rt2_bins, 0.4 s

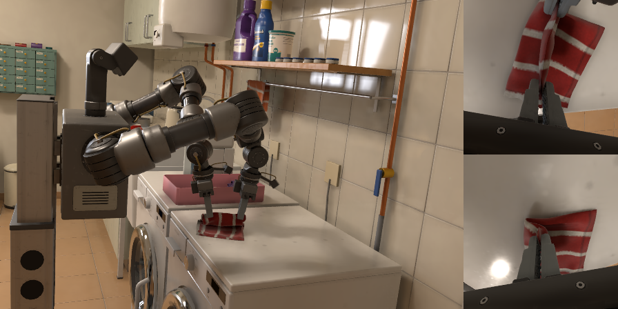R 518 -91 906, -14 5 -99, -25 -97 -2, 4. L 416 -69 909, 21 -6 -98, -25 -97 1, 7. Base. Camera -46 -1429 1375, 35 92 -18, 94 -34 8

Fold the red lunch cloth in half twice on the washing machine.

0 124 113 123 126 127 123 255 126 118 123 127 127 123 240 128 128 128
